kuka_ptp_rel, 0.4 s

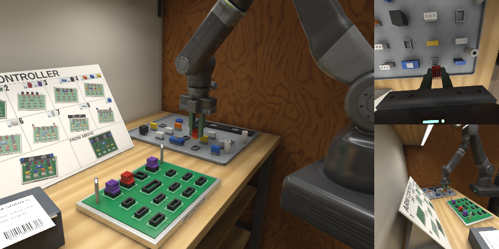R joints -18 45 96 0 38 88, 516 79 69, 0 0 -100, -94 -35 0, 21. Torso joints 486. Base. Camera -105 638 375, 73 -61 -32, -63 -78 4

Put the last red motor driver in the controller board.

PTP_REL {A1 -5.69, A2 -3.67, A3 5.51, A4 -0.18, A5 -1.98, A6 -9.91}
GRIP(0.0)
